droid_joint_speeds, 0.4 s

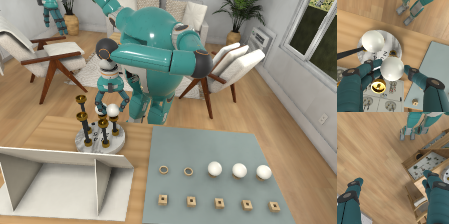R joints -20 134 45 106 131 -87 -54, 353 -305 326, 0 0 -100, 0 100 0, 126, tips 0 -75 146, 12 74 147, -12 74 147. L joints 83 65 -63 103 -86 94 -166, 457 221 167, 0 -1 -100, -75 67 -1, 43, tips 0 30 145, 12 -30 146, -12 -30 146. Torso joints 486. Base. Camera 833 721 646, -66 -43 -62, -60 79 10

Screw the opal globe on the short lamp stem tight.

[0.00, 0.00, 0.00, 0.00, 0.00, 0.00, 0.00, 0.00, 0.000, 0.000, 0.000, 0.000, 0.000, 0.000, 0.000, 0.000, 0.000, 0.01, 0.00, -0.01, 0.01, -0.01, 0.00, 0.35, 0.64, 0.000, 0.056, 0.015, 0.000, -0.045, 0.010, 0.000, -0.048, 0.011, 0.000, 0.000, 0.000, 0.000]
